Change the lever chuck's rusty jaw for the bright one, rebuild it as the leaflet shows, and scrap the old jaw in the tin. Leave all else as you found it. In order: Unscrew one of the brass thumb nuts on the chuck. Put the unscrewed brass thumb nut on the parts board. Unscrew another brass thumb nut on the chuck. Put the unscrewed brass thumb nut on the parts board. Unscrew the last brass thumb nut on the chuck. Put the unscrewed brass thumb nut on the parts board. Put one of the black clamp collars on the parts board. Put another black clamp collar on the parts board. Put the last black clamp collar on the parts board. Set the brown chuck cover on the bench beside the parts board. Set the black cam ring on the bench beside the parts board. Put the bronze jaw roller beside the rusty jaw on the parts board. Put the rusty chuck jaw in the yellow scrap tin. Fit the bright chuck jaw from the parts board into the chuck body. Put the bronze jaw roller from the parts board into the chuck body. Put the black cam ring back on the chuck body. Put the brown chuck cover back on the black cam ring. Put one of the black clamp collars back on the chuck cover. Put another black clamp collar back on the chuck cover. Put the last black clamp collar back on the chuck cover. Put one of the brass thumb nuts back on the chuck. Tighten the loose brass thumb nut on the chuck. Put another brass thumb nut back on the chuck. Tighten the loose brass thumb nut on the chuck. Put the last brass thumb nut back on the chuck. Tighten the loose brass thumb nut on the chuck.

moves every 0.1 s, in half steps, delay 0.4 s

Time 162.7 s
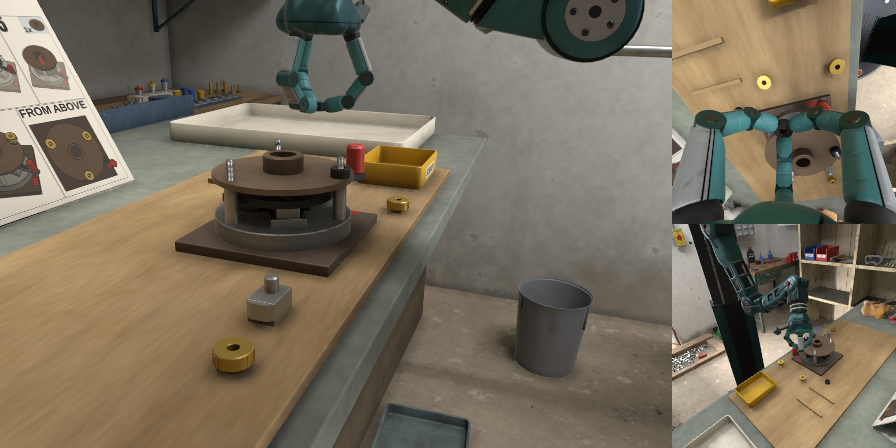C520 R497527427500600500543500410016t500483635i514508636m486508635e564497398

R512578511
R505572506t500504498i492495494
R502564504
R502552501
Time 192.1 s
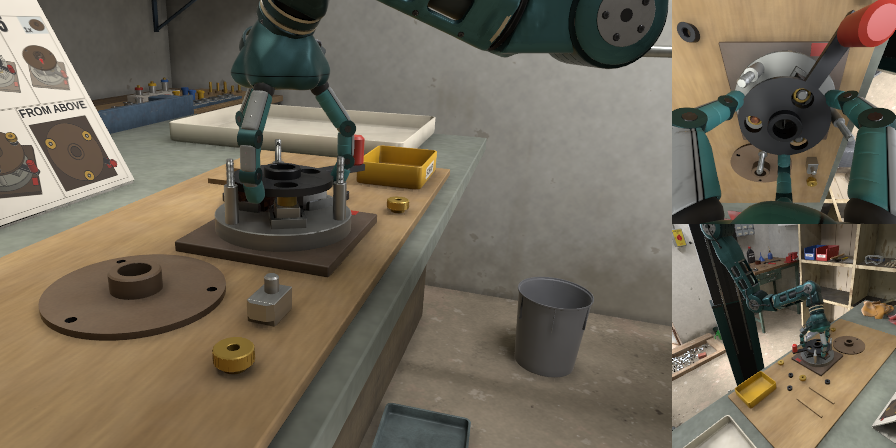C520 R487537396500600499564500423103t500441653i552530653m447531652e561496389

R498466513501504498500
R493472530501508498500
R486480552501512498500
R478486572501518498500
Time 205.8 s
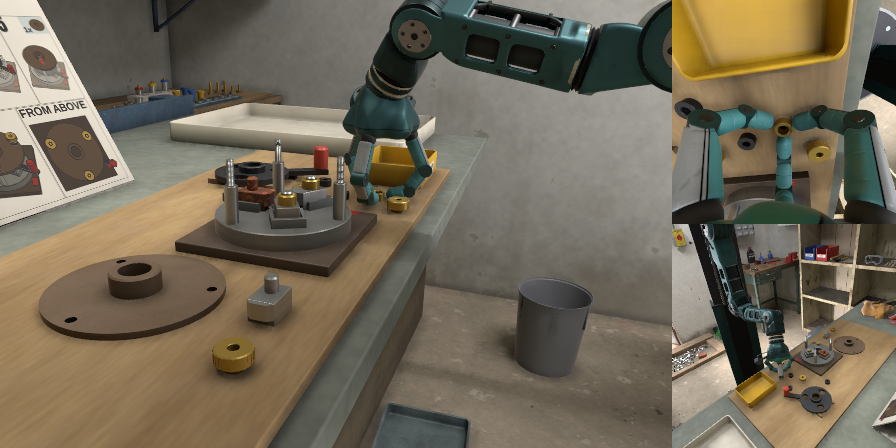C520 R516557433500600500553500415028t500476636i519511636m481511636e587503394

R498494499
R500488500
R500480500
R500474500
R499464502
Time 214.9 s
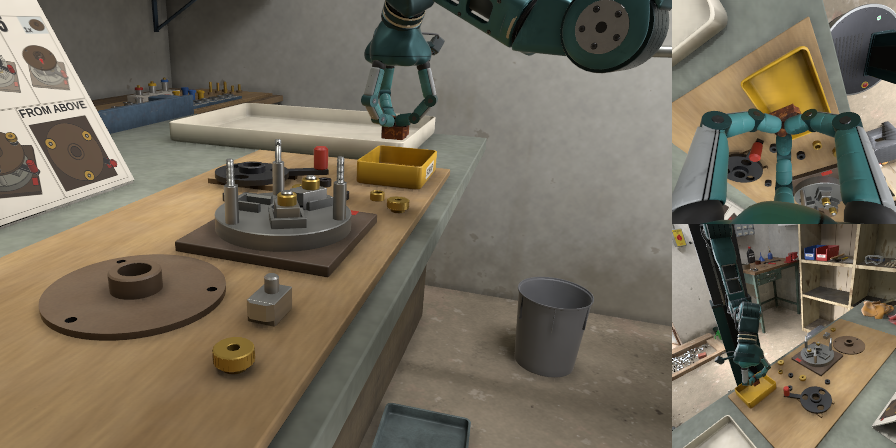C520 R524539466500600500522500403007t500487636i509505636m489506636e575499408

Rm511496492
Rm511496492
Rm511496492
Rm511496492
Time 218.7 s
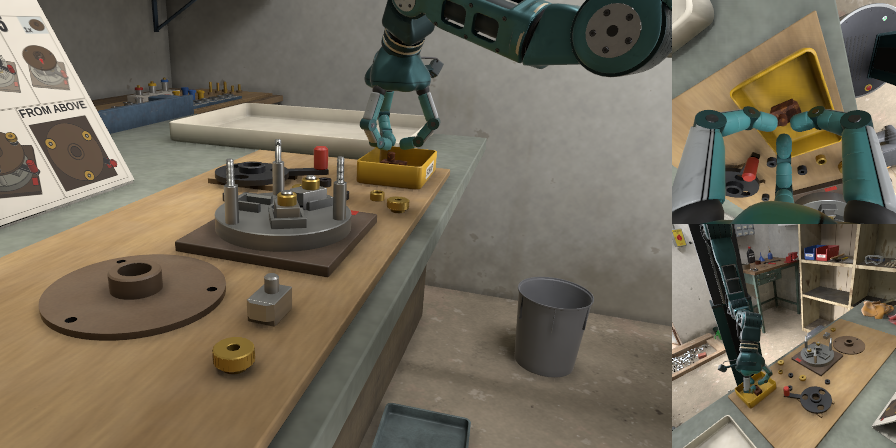C520 R524544466500600500523500403018t500483636i515509636m485509636e577500406

R472462414498506499500
R471476403498506499500
R469486401498506499500
R469492399498506499500
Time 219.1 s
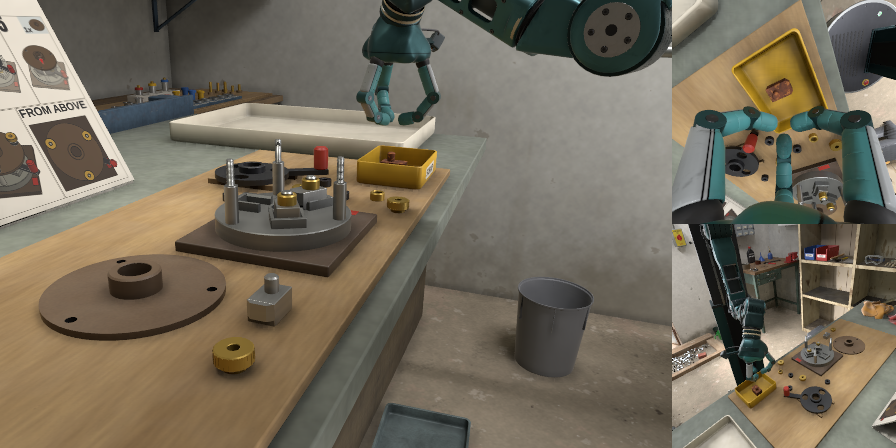C520 R521533457500600501521501402018t500483636i515509636m485509636e575500405

R466494396498506499500
R467498395497506500500
R466498396499508502500
R467498397500508500500
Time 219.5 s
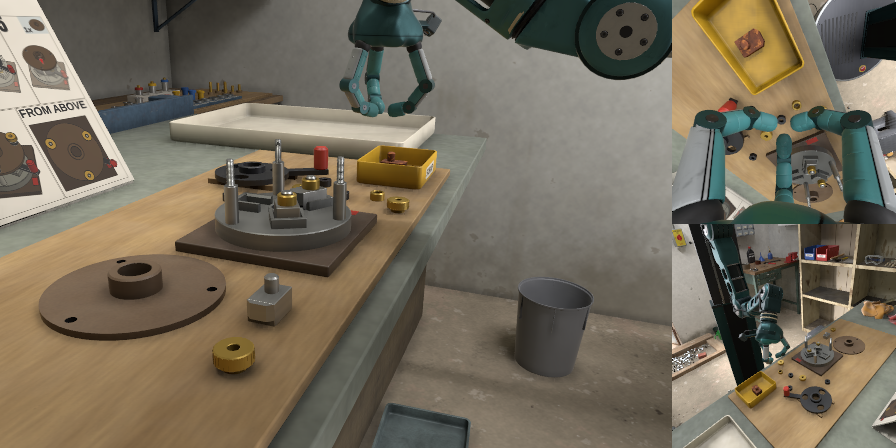C520 R515529437500600501517501401018t500483636i515509636m485509636e573500399

R466498399
R466500399498498499500
R465500401497492500500
R466500399497486500500
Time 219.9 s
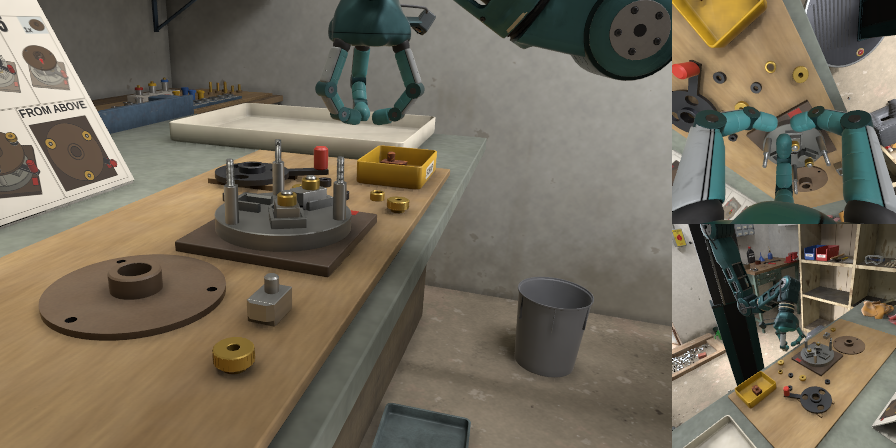C520 R508528416500600501511501401018t500483636i515509636m485509636e569499393

R466500399497482500500
R468500400498480499500
R469504401498484499500
R470508400499490502500
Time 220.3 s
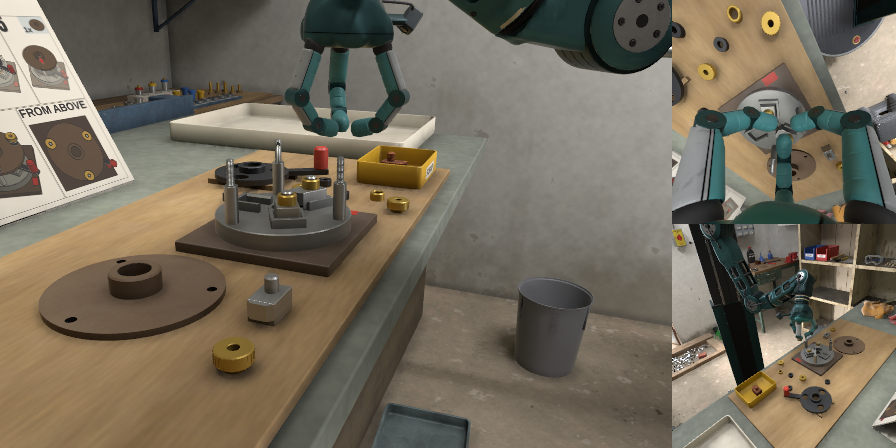C520 R501528395500600501516501401018t500483636i515509636m485509636e564497387

R472514401499496502500
R472520408499504502500
R471528415497512500500
R478536430497522500500
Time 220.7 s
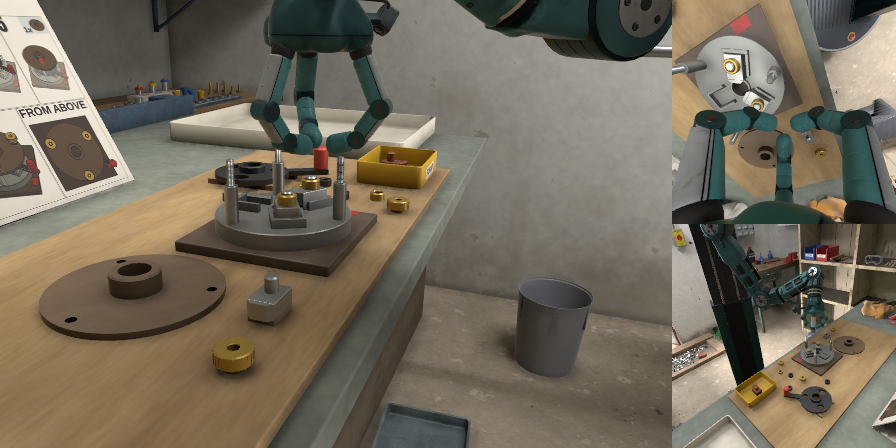C520 R495529374500600501526501404018t500483636i515509636m485509636e558494378

R484542445500530500500
R491542466500534500500
R494540478499532502500
R498532493499522502500
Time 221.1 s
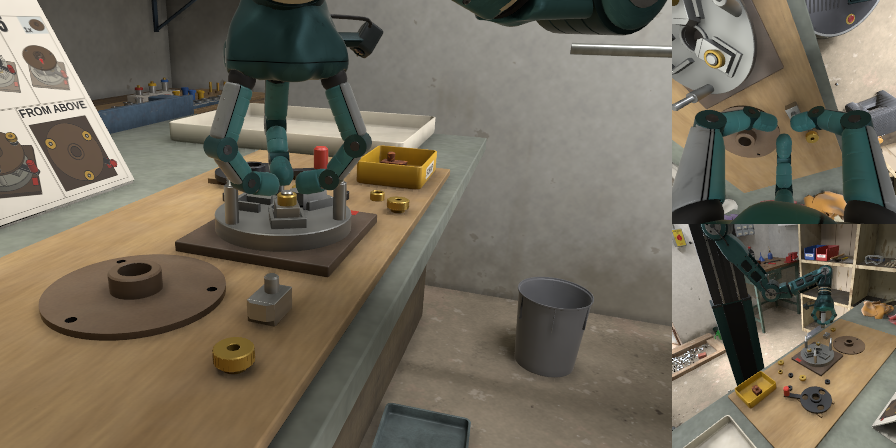C520 R489535357500600500519500402018t500483636i515509636m485509636e550488369

R500522500
R500512503
hold
R499502502
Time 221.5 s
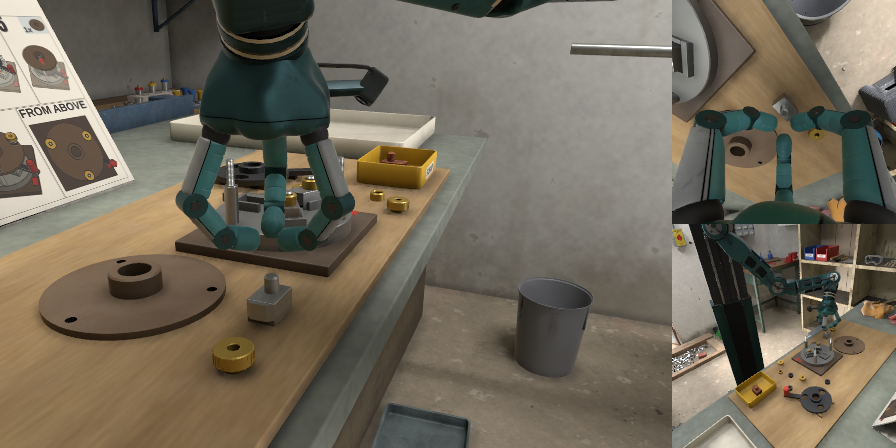C520 R488543351500600501498501400018t500483636i515509636m485509636e546483365

hold
R500500500
hold
hold
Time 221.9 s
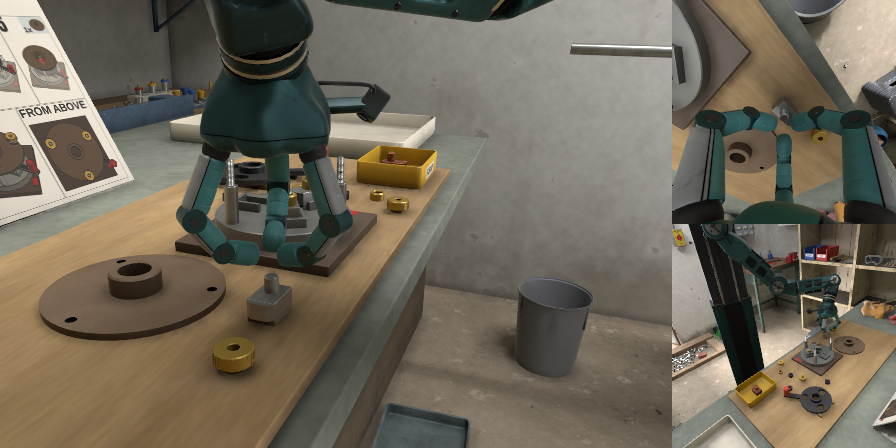C520 R488545352500600500498500400018t500483636i515509636m485509636e545483365

hold
R500508500t500497500i503502500m497501500
R502518501t500495500i504503500m496502500
R502526501
R503526502
R502522501
R502516501
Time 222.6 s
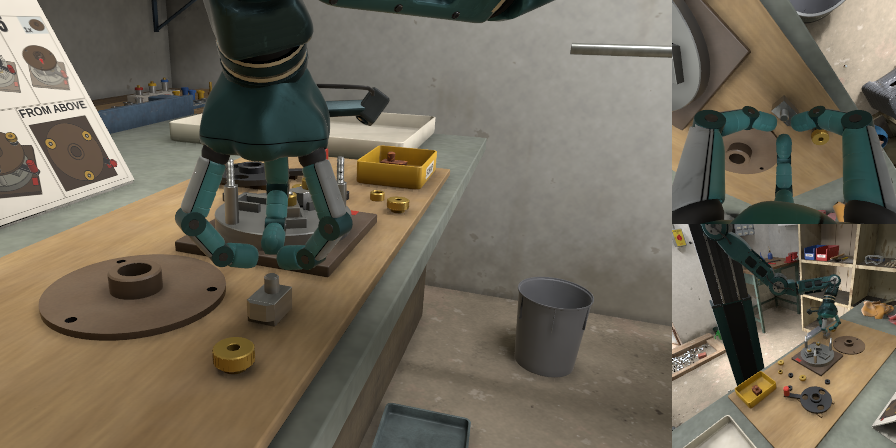C520 R488546352500600500498500400023t500480636i517510636m483510636e545483365

R500508500
hold
hold
R500500500t500503500i498499500m502499500
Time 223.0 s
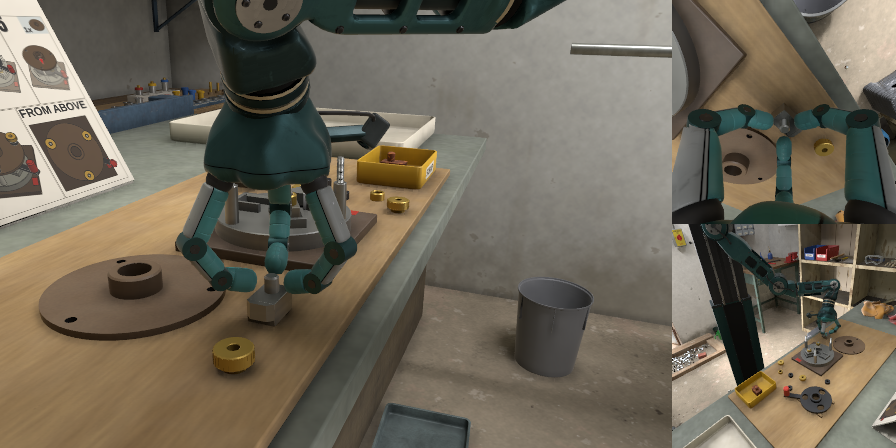C520 R488551352500600500498500400027t500478636i519511636m481511636e545482365

Rt500506500i496498500m504498500
hold
Rt500504500i496498500m504498500
Rt500503500i496498500m504498500
Rt500503500i496498500m504498500
Rt500504500i496498500m504498500
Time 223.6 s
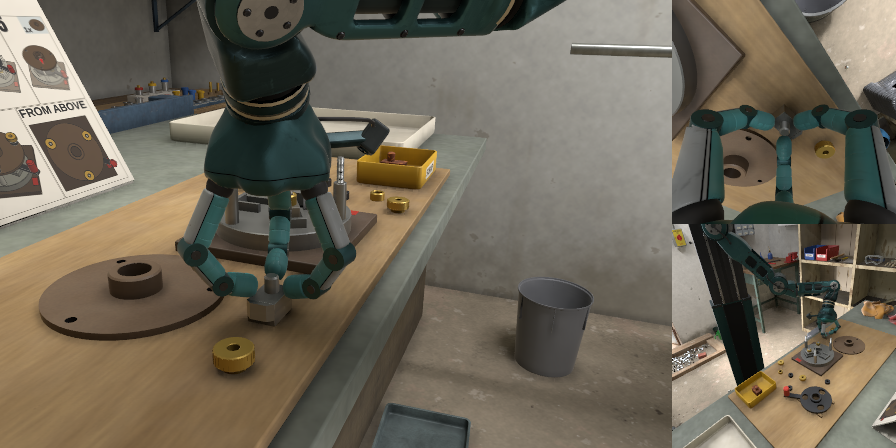C520 R488551352500600500498500400021t500482636i517510636m483510636e545482365

Rt500504500i496498500m504498500
Rt500504500i496498500m499500500
Rt500500499i498499498m502499498
Rt500502497i495497496m505497496
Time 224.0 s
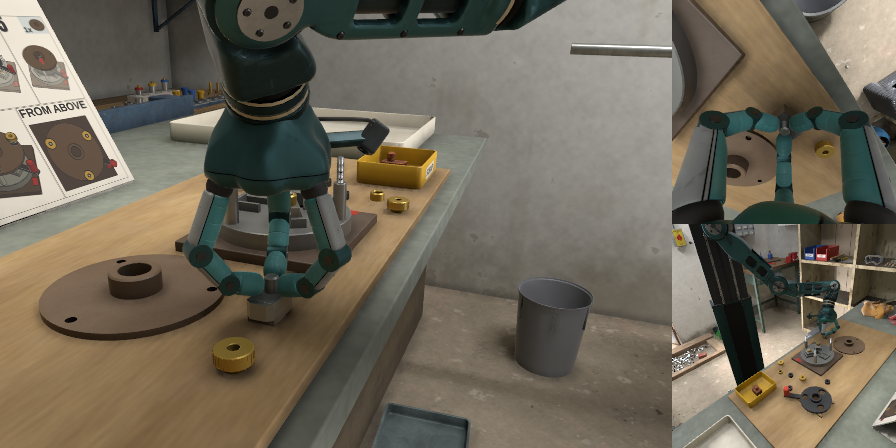C520 R488551352500600500498500400012t500486636i512507636m488507636e545482365

Rt500503497i494497495m507496495
hold
Rm505497497
hold
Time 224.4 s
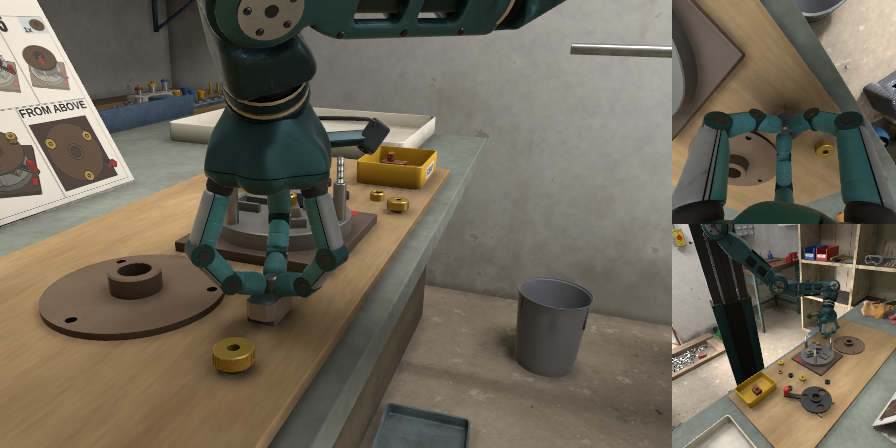C520 R488551352500600500498500400008t500488636i511506636m489506636e545482365

hold
R500498500500484500500m506496496
R500496500500464500500
R501496498500448500500t500504498i494497496
R500494500500440500500
R500496500500432500500t500505497i493496495m507496495
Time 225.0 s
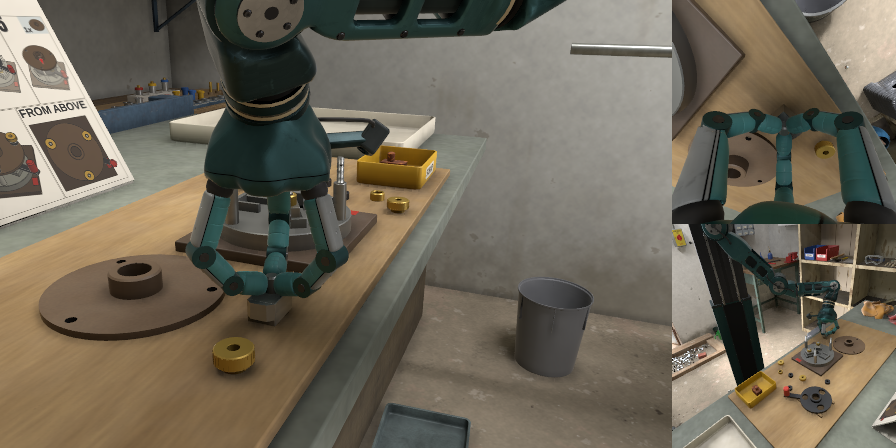C520 R488551352500600500501500400008t500488636i510506636m489506636e546483365

R500498500500426500500i492496494
R500500500500420500500
R502500501499418502500m508495495
R502500501499420502500
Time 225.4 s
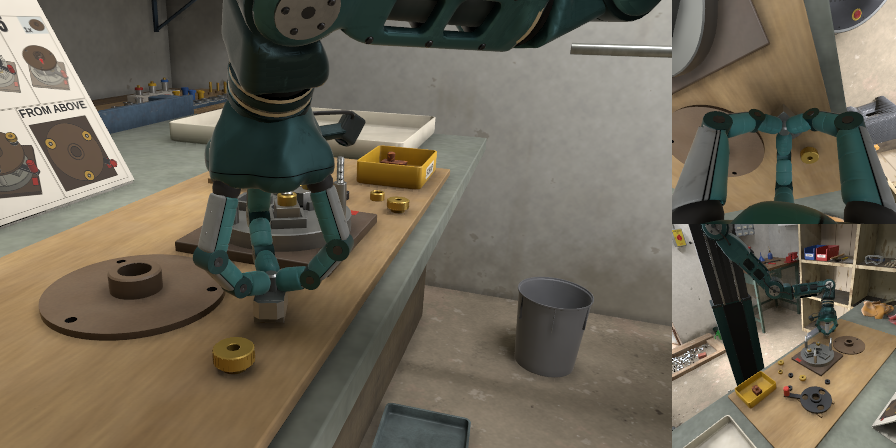C520 R488551352500600500541500409007t500489636i510506636m489506636e552488368

R502500501499422502500
R500498500500426500500
R500500500500434500500
R500502500500444500500
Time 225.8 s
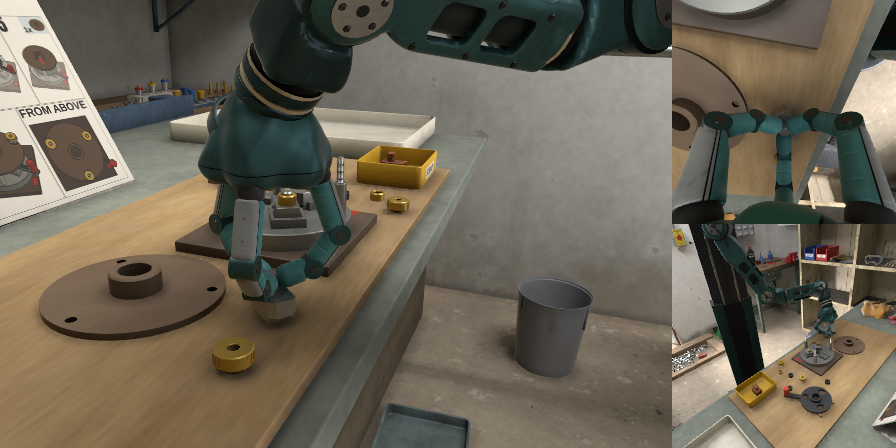C520 R488551352500600500584500445007t500489636i510506636m489506636e561494373

R502504501499454502500
R502502501499472502500
hold
hold
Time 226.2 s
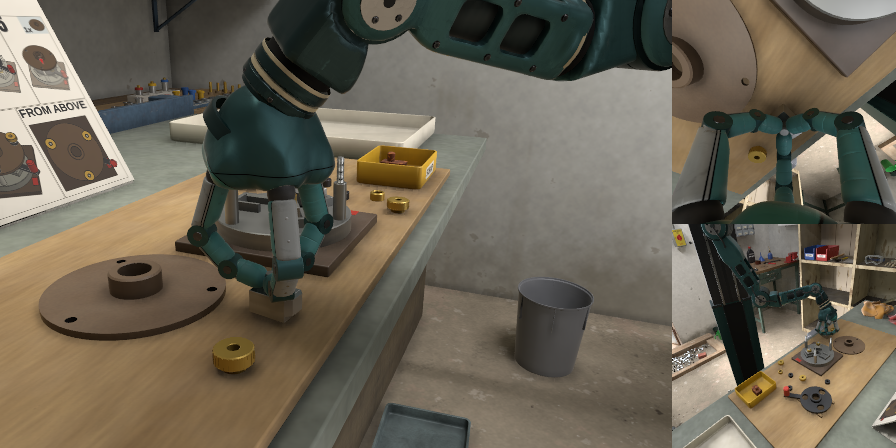C520 R488551351500600500599500490007t500489636i510506636m489506636e565497378

R500500500
hold
hold
Rt500502498i496498497m504497497
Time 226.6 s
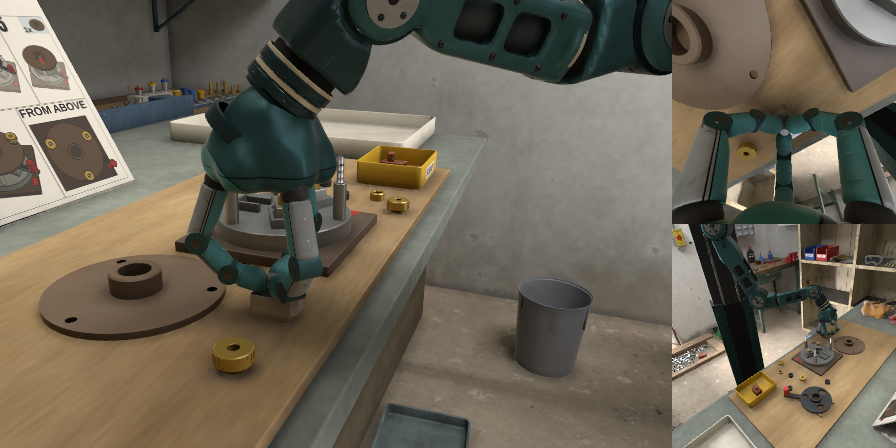C520 R488551352499600500600501502007t500489636i510506636m489506636e566497379

Rt500501500i499500500m501500500
Rt500499500i501500500m499500500
Rt500498500i501501500m499501500
Rt500498499i502501499m498501499
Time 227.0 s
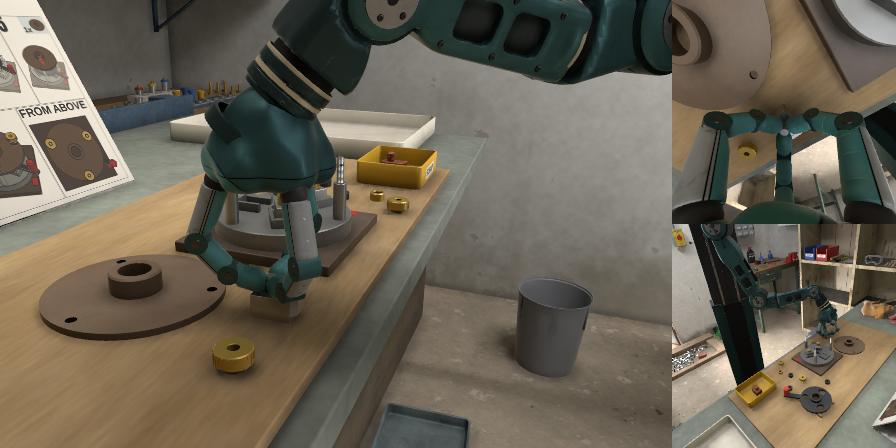C520 R488551352500600500600500502007t500488636i510506636m489506636e566497379

Rt500497499i502501499m498501499
Rt500492500i507504500m493504500
hold
Rt500495501
hold
